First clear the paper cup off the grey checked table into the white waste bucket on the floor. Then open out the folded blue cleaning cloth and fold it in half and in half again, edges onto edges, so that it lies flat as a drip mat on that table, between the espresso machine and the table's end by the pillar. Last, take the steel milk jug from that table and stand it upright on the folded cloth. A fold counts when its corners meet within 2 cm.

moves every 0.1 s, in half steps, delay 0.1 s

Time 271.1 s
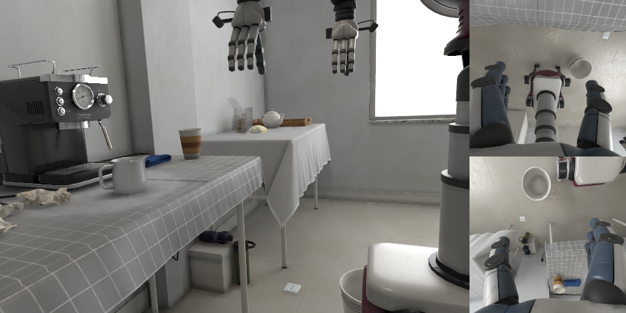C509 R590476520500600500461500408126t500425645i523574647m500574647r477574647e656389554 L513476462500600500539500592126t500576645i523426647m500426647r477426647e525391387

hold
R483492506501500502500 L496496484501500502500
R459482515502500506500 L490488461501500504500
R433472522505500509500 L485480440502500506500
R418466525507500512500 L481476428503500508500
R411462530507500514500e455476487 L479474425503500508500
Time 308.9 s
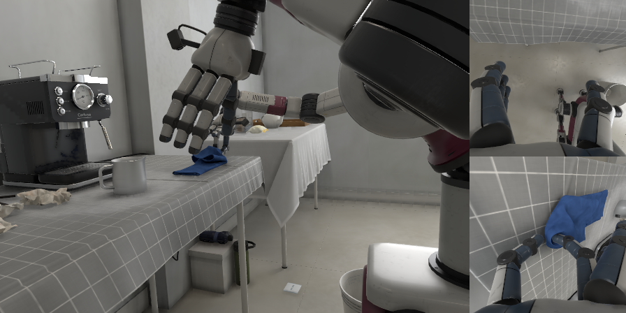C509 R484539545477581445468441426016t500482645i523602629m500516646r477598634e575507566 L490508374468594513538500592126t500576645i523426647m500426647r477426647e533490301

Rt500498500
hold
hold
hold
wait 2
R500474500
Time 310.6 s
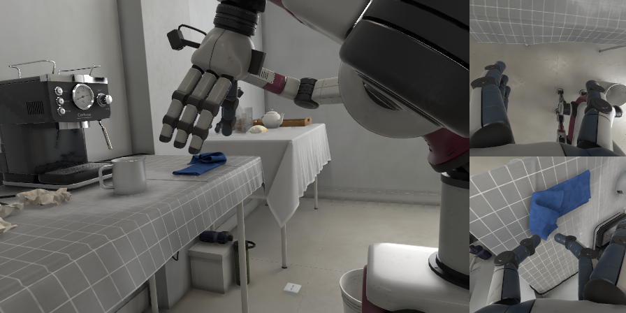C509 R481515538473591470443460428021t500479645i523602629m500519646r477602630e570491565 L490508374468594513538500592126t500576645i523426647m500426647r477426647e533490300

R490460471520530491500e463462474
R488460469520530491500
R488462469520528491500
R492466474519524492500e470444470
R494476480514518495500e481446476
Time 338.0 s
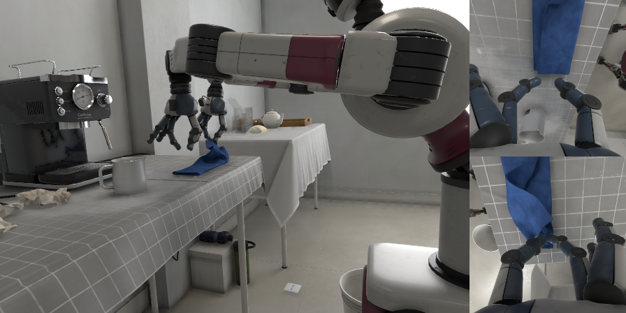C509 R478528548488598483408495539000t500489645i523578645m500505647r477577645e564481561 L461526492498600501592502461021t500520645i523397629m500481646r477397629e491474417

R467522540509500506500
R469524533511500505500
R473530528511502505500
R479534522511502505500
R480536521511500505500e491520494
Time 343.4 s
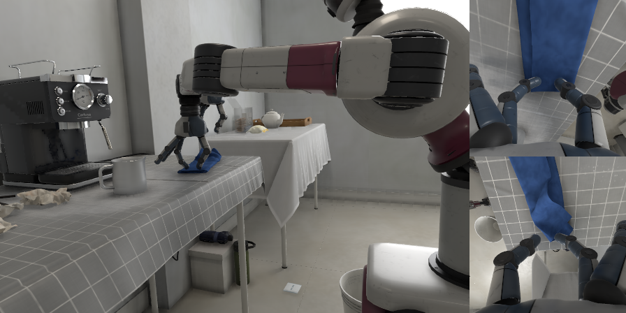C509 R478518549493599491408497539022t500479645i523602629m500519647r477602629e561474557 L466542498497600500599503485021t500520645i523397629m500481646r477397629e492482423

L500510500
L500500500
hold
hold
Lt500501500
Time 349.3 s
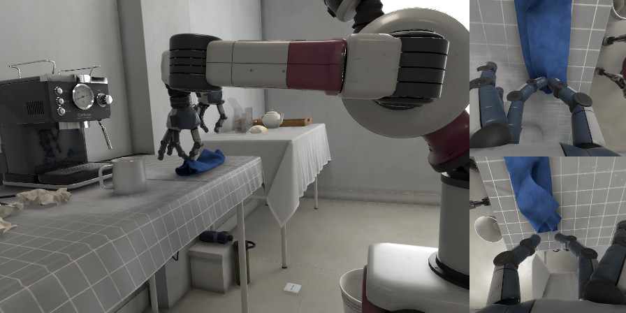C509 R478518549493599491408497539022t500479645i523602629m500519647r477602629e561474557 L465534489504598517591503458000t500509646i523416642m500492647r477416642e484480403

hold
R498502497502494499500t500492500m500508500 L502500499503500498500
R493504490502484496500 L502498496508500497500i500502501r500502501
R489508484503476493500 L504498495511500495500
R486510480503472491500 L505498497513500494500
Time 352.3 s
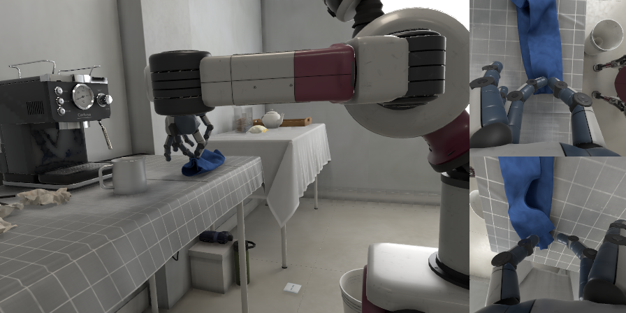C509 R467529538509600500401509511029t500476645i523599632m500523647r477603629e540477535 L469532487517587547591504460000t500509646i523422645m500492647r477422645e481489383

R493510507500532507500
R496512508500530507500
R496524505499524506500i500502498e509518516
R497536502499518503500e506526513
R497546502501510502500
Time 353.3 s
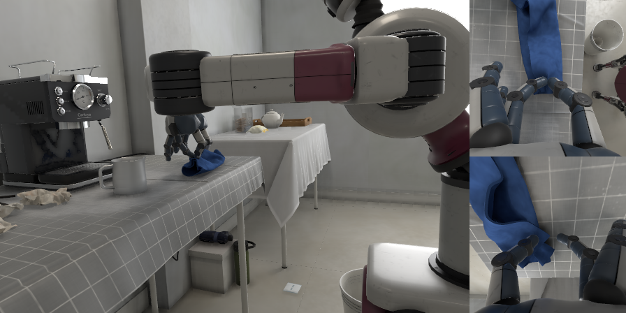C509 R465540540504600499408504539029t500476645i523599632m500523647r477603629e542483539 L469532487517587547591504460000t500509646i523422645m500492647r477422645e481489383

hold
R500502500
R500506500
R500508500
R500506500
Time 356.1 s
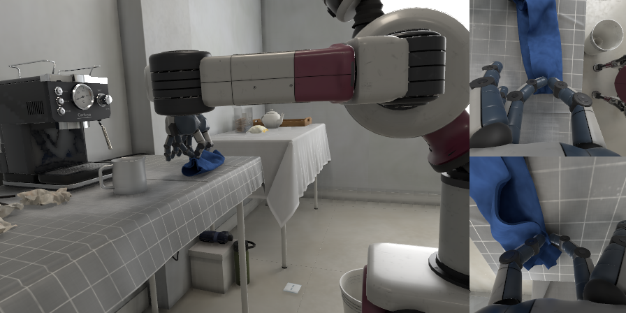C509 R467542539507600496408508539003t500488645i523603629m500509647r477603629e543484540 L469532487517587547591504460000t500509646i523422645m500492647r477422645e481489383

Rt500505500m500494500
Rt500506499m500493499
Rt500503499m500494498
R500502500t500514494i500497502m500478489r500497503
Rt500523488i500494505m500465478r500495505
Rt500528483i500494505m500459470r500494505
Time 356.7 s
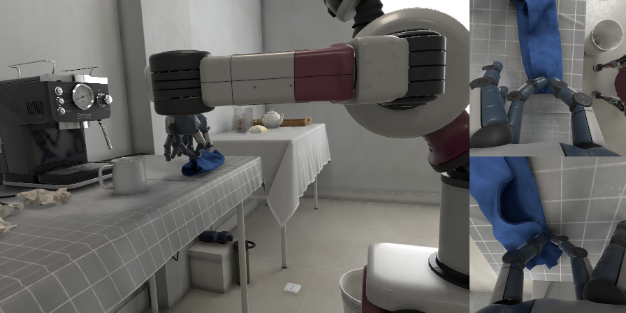C509 R468542539507600496408508539001t500490646i523602630m500508648r477602629e543484541 L469532487517587547591504460000t500509646i523422645m500492647r477422645e481489383

Ri500494505r500494505
Ri500494505r500494505
Ri500493505r500493505
Ri500493504
Ri500494504r500495504
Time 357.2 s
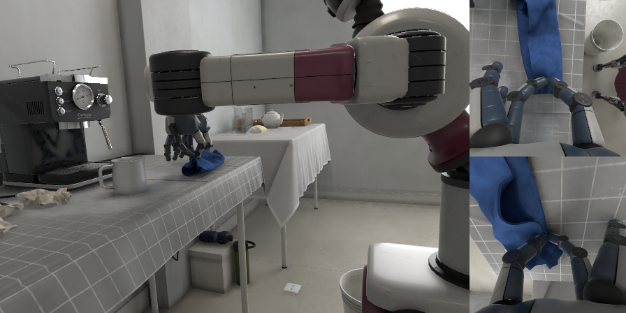C509 R468542539507600496408508539000t500490646i523593637m500507648r477594637e543484541 L469532487517587547591504460000t500509646i523422645m500492647r477422645e481489383

Ri500493504r500494504
Ri500493504
Ri500495503r500497502
Ri500496502
hold
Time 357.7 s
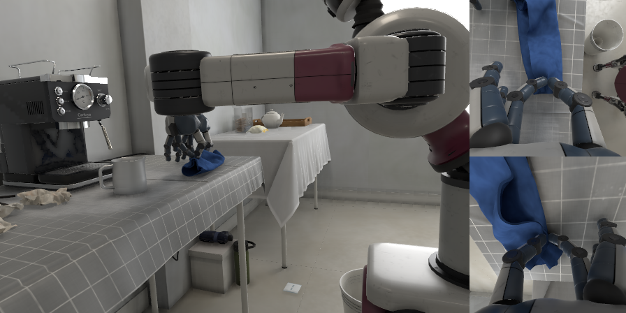C509 R468542539507600496408508539000t500490646i523583643m500507648r477586642e543484541 L469532487517587547591504460000t500509646i523422645m500492647r477422645e481489383

Rr500501499
Ri500498500
Ri500498500
Ri500498501r500498501
Rr500496502
hold
Rr500497502
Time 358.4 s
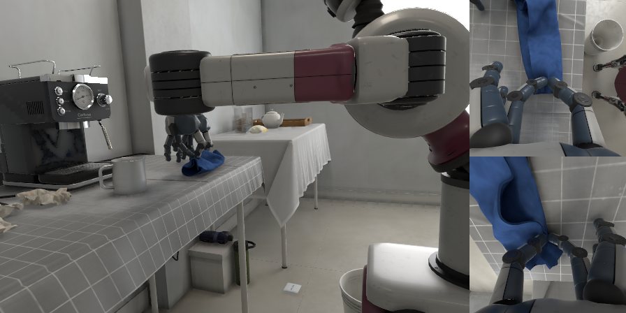C509 R468542539507600496408508539000t500490646i523579645m500507648r477585642e543484541 L469532487517587547591504460000t500509646i523422645m500492647r477422645e481489383

Rr500497501
hold
R500500500r500499500
R502486499r500497501
R504470499501500502500
R513462501500500507500
R524464503499500513500
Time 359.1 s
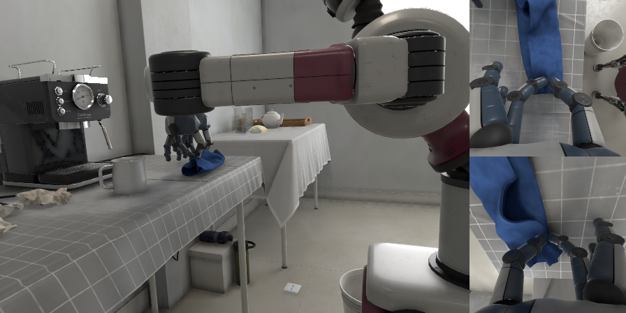C509 R468539539507600497408507539000t500490646i523578645m500507648r477579645e544482542 L469532487517587547591504460000t500509646i523422645m500492647r477422645e481489383

R528470505499500516500
R527474504497500514500
R517484500498500508500e529500528
hold
hold
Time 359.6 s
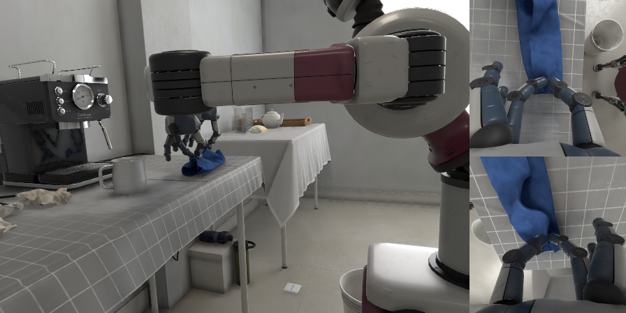C509 R474532539496600496408497539000t500490646i523578645m500507648r477578645e555478553 L469532487517586547591504460000t500509646i523422645m500492647r477422645e481489383

hold
hold
R500500500
hold
hold
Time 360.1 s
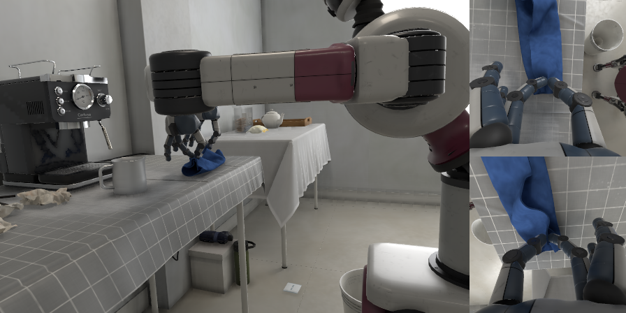C509 R474532539495600496408497539000t500490646i523578645m500507648r477578645e555479554 L469532487517587547591504460000t500509646i523422645m500492647r477422645e481489383

hold
hold
hold
hold
hold
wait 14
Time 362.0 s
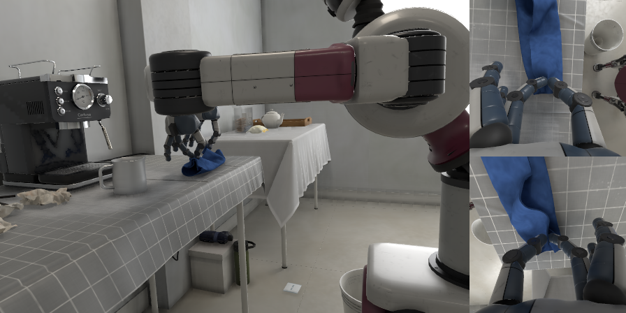C509 R474532539495600496408497539000t500490646i523578645m500507648r477578645e555479554 L469532487517587547591504460000t500509646i523422645m500492647r477422645e481489383

hold
hold
hold
hold
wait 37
R520484508497500502500
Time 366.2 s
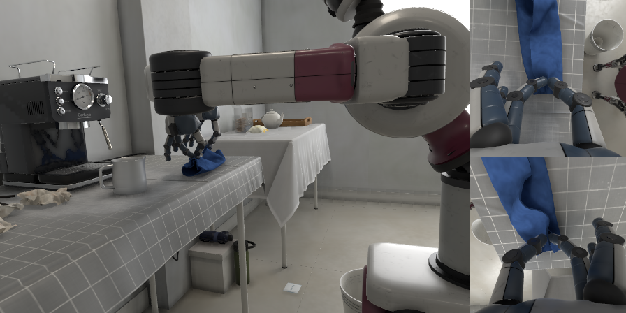C509 R474532539495600496408497539000t500490646i523578645m500507648r477578645e555479554 L469532487517587547591504460000t500509646i523422645m500492647r477422645e481489383

R542468515492500503500
R555462520491500504500
R557468516488500503500
R555478513488500503500
R548484510489500502500
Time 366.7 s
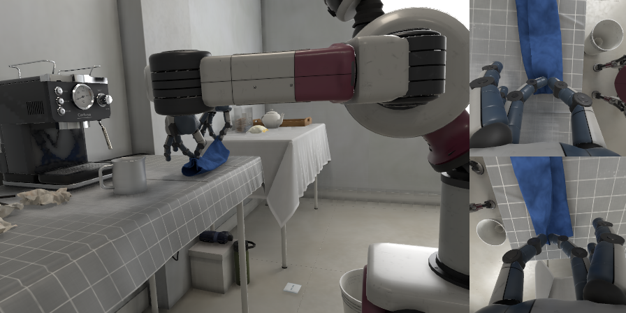C509 R486525543492599489408497539000t500490646i523578645m500507648r477578645e566477562 L469532487517586547591504460000t500509646i523422645m500492647r477422645e481489383

R531490506494500502500e530506518
Re510508508
hold
hold
hold
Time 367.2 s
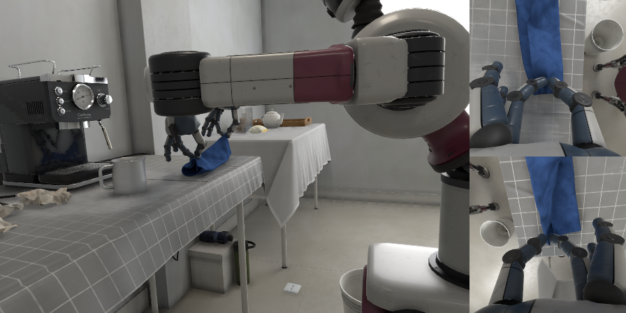C509 R491523544490598485408497539000t500490646i523578645m500507648r477578645e574478567 L469533487517587547591504460000t500509646i523422645m500492647r477422645e481489383

hold
hold
hold
hold
L497510502492500503500
L491520504485500506500
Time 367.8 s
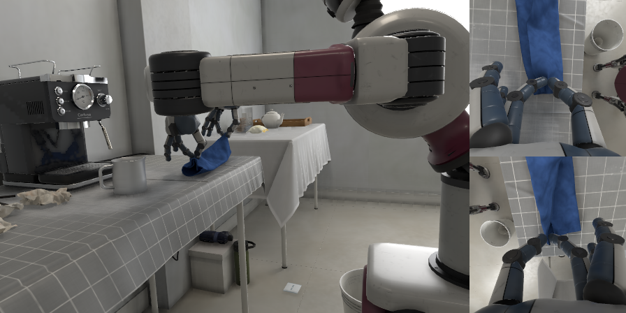C509 R491523544490598485408497539000t500490646i523578645m500507648r477578645e574478566 L469532487517587547591504460000t500509646i523422645m500492647r477422645e481489383

L489524505481500508500
L489524505482500510500
L492524506483500507500
L492520506485500506500
L495512503489500505500
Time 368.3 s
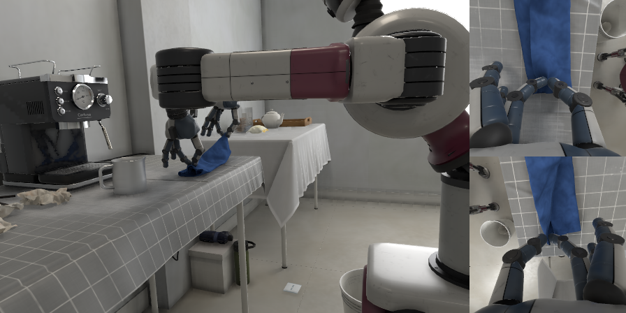C509 R491523544490598485408497539000t500490646i523578645m500507648r477578645e574478566 L466538488512593534591503459000t500509646i523422645m500492647r477422645e481487392

L498504501
hold
hold
Lt500473484
Lt500483490i500494497m500527483r500494497
Lt500504497i500486492m500501495r500486492
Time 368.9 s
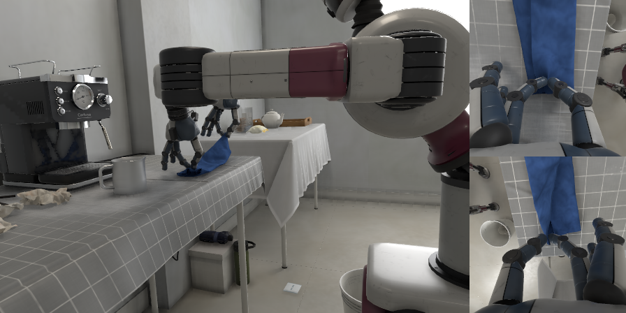C509 R491523544490598485408497539000t500490646i523578645m500507648r477578645e574478566 L466540488510595529591503459000t500509646i523422645m500492647r477422645e482486394

Lt500519499i500481489m500482499r500481489
Lt500522500i500484489m500479500r500483489
Lt500520501i500488491m500479502r500488491
Lt500510500i500496496m500490501
Lt500503500i500494494m500497500r500496497
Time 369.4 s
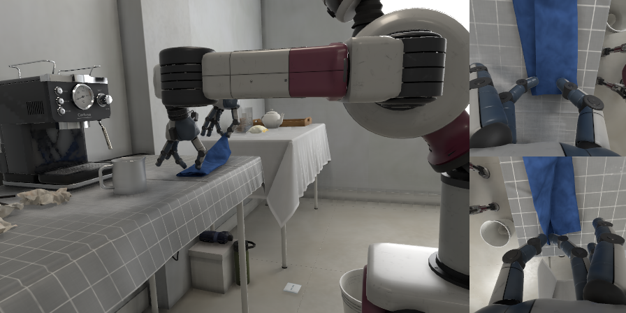C509 R491523544490598485408497539000t500490646i523578645m500507648r477578645e574478567 L466540488510595529591503459029t500524645i523403634m500477646r477402634e482486394

Li500497497
Lm500501500
Li500499499
Lr500498498
hold
R500498500498500501500 L500496500
R498486494496500501500 L498480501
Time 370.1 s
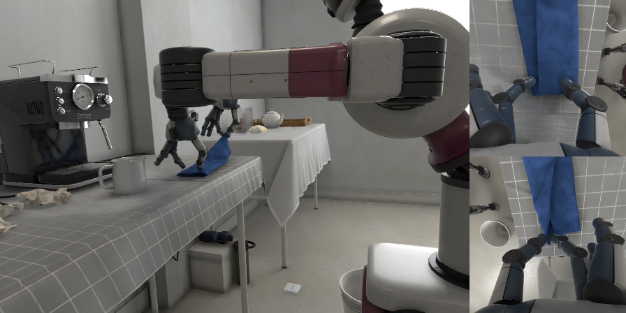C509 R491523544490598485408497539000t500490646i523578645m500507648r477578645e574478567 L466540488510595529591503459040t500530645i523398629m500472647r477399631e482486394

R497474488492500503500 L497460502
R497468485491500504500 L493448505500498500500
R497470485491500504500 L488448508
R497472488492500503500 L482454510499496498500
R497476488492500503500 L482464510501494497500
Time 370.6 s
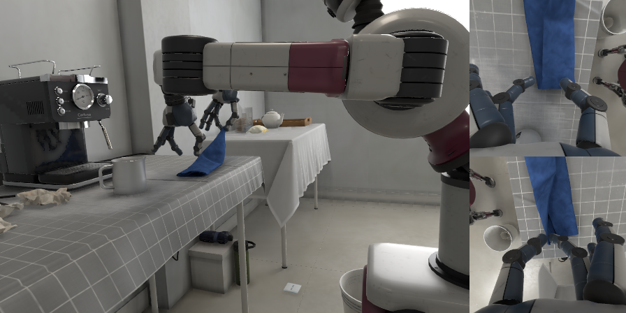C509 R490516540488597478408497539000t500490646i523578645m500507648r477578645e574476566 L464529489509595529592503460040t500530645i523398629m500472647r477399631e482482396

R499484491 L491478508
hold
hold
hold
hold
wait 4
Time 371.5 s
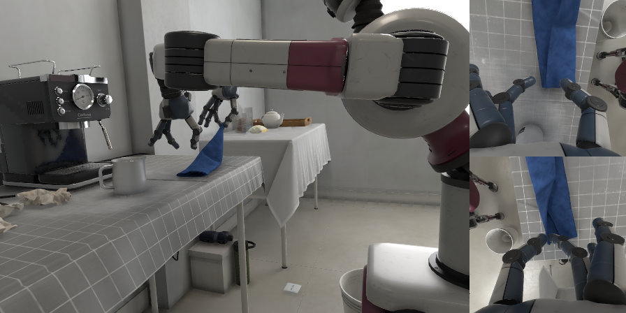C509 R490513539487596476408497539000t500490646i523578645m500507648r477578645e574475566 L462525490510595530593503462040t500530645i523398629m500472647r477399631e483479399

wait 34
Rm500460472
hold
hold
hold
hold
hold
hold
hold
hold
hold
hold
hold
hold
hold
hold
hold
hold
hold
hold
hold
hold
hold
hold
hold
hold
hold
hold
hold
hold
hold
hold
hold
hold
L507510524493502493500t500497500m500502500r500498498
L517520549488506486500t500497499i500500501m500505499
L525528565486506483500t500489497i500502502m500516495r500501500
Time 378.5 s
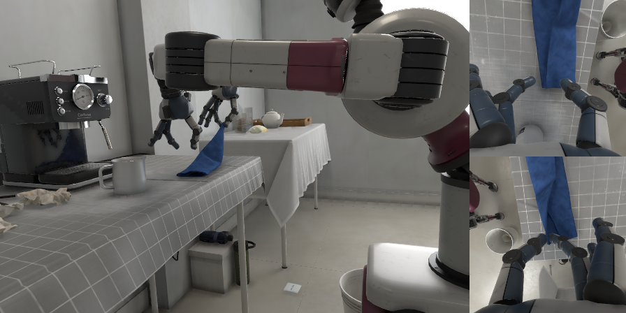C509 R490513539487596476408497539000t500490646i523578645m500507648r477578645e574475566 L462525491510595529593502462040t500530645i523398629m500472647r477399631e484479402

L525532561485506486500t500497499i500500501m500503499r500498498
L521540541490504490500t500491498i500504503m500512497r500499499
L518546519495502496500t500502502i500499499m500494503r500496496
L516540499
L521526488
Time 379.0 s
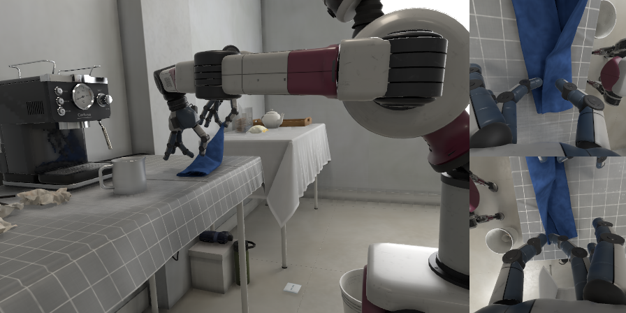C509 R490513539487596476408497539000t500490646i523578645m500507648r477578645e574475566 L468536504524595518590485458020t500521643i523400631m500484644r477402633e493484424

L526514482
L526506482r500494494
L518502488t500501500
hold
Lr500496496
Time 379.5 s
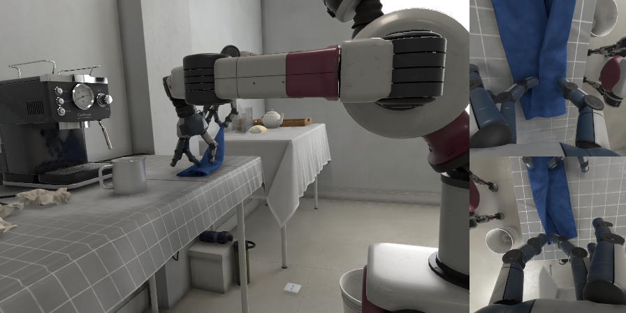C509 R490513539487596476408497539000t500490646i523578645m500507648r477578645e574475566 L474539500523596518590486458031t500525645i523398629m500476647r477401633e488486415

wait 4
Lr500496496
hold
hold
hold
Lr500496496
hold
hold
hold
Lr500496496
hold
hold
hold
Lr500496496
L497500502499500498500t500508500m500492500
L492500506499502496500t500512500m500488500
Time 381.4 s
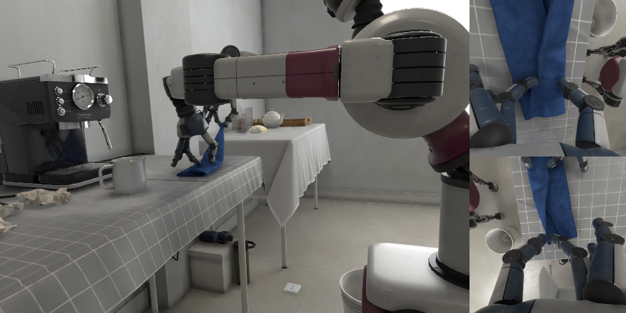C509 R490513539487596476408497539000t500490646i523578645m500507648r477578645e574475566 L474539500523596518590486458031t500525645i523398629m500476647r477402633e488486415

L487500509499502496500m500489500
L488500511r500496496
L490500514
L492502517
L495502518
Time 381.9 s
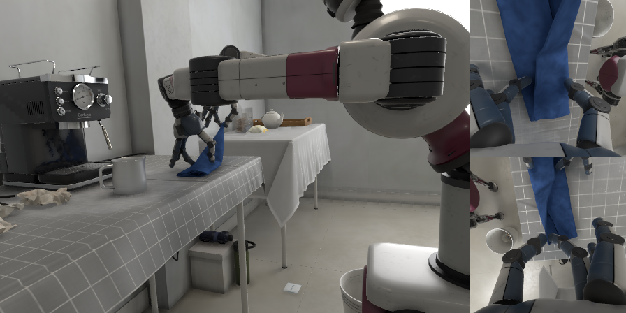C509 R490513539487596476408497539000t500490646i523578645m500507648r477578645e574475566 L472539502526595517589483457053t500536645i523398629m500465647r477403634e491487421

L499502516r500496497
L501502512
L501502509
L501502504r500496496
L501502502
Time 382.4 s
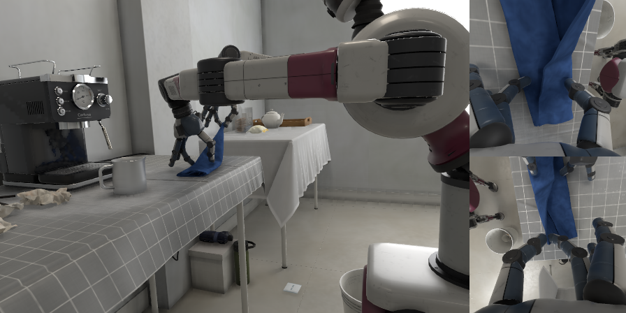C509 R490513539487596476408497539000t500490646i523578645m500507648r477578645e574475566 L471540506526595517589483457055t500537645i523398629m500465647r477401632e494487427

Lr500496497
Lr500498498
Lr500496496
Lr500498498
hold
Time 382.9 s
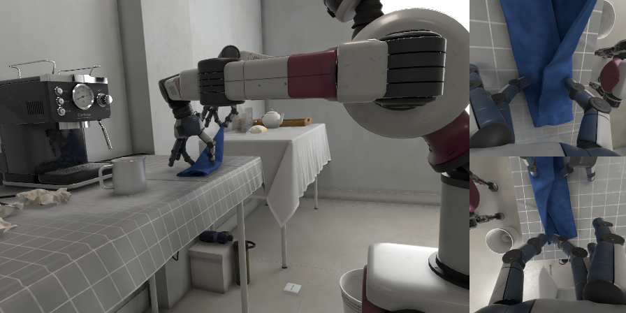C509 R490513539487596476408497539000t500490646i523578645m500507648r477578645e574475566 L472540507526595517589484457055t500537645i523398629m500465647r477399630e494487427

hold
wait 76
L511500495
L523500491
L527500486
L527498486
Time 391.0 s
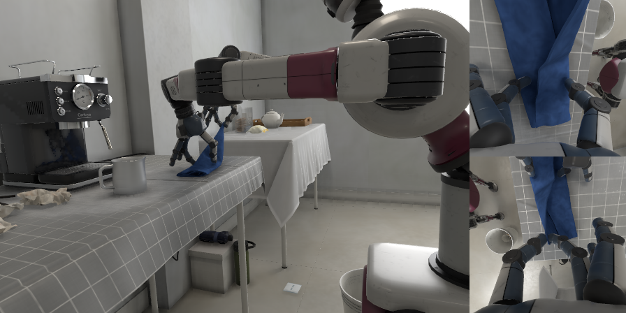C509 R490513539487596476408497539000t500490646i523578645m500507648r477578645e574475566 L473540506526595517589484457055t500537645i523398629m500464647r477397629e492487424

L525498483
L522498483499500498500
L514500488
hold
hold
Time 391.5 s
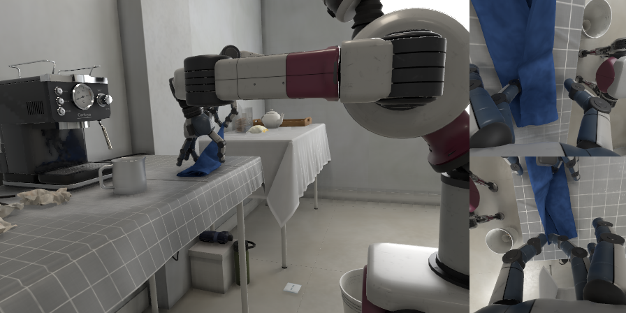C509 R490513539487596476408497539000t500490646i523578645m500507648r477578645e574475566 L480540502525595517589484458055t500537645i523398629m500464647r477397629e489487416

hold
hold
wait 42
L491498494t500497500m500503500
L483498485t500495500m500505500
L479498480t500495500m500505500
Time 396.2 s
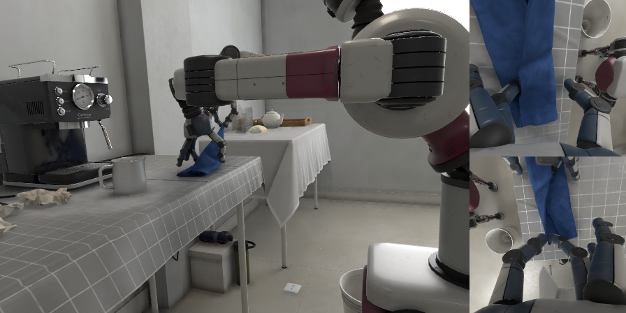C509 R490513539487596476408497539000t500491645i523578645m500507648r477578645e574475566 L479540501526595517589483458054t500537645i523398629m500465647r477397629e489487416

L480500482t500494500m500505500
L483498482t500498500m500502500
L485498479t500492498i500502502m500512497r500503503
L487498477t500497500i500499500m500503500r500500501
L490500478t500492498i500502502m500510498r500502502
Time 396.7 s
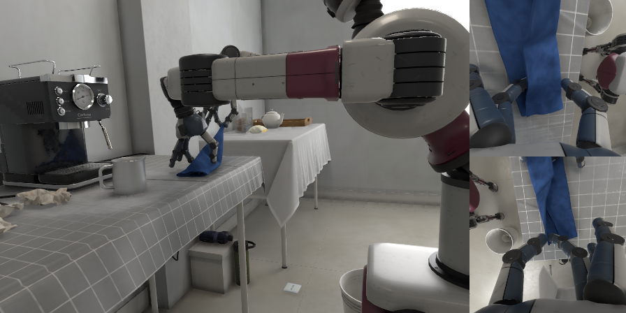C509 R490513539487596476408497539000t500491645i523578645m500507648r477578645e574475566 L474539496526595517589483458041t500531645i523398629m500472646r477397629e487487412

L491500477t500500501i500500499m500497501r500500499
L493500476
L491498477t500503501i500497497r500498498
L491498477i500498498r500498498
L491498477
